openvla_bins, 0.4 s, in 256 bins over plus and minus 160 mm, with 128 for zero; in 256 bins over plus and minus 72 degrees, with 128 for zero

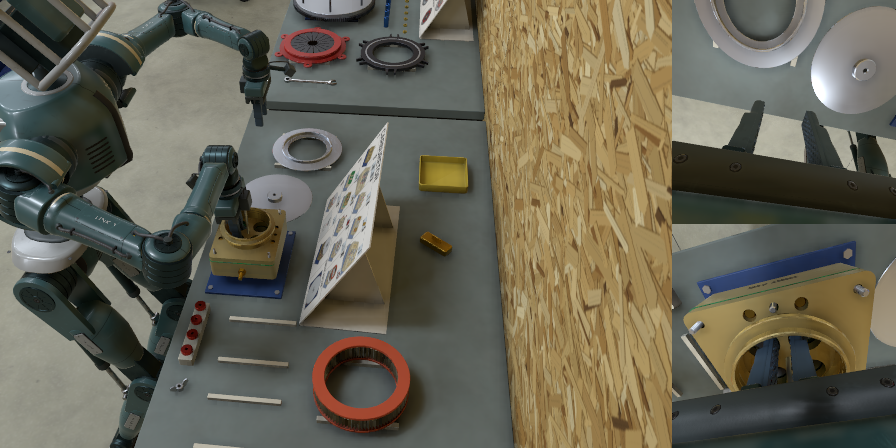R -227 17 1590, 9 73 68, 11 -68 72, 14. L -199 -287 1824, 1 73 69, -11 68 -72, 43. Base. Camera 2019, -1 -73 -68

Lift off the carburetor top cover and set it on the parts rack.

128 124 124 128 128 128 0 128 128 128 128 128 128 100 128 128 128
